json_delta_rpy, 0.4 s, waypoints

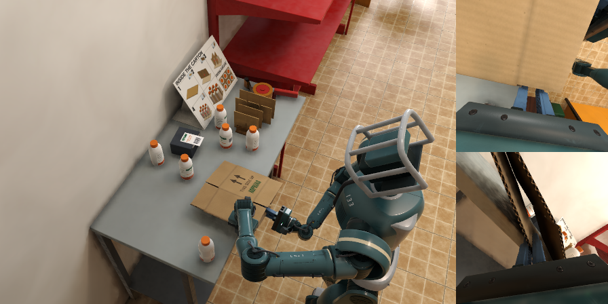R 438 -47 879, 99 -13 9, -13 -38 92, 4. L 464 114 913, 0 0 -100, -100 6 0, 17. Base. Camera 194 862 2432, 25 -57 -78, -92 -39 -1

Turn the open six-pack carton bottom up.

{"right": {"position": {"x": -0.1, "y": 0.1, "z": -0.3}, "rotation": {"roll": 0.9, "pitch": 0.1, "yaw": 0.0}, "grip": 0.00}, "left": {"position": {"x": -1.8, "y": -10.8, "z": -0.5}, "rotation": {"roll": 0.0, "pitch": 0.1, "yaw": 0.0}}, "base": {"forward": 0.1, "left": 0.0, "turn_left": 0.0}}
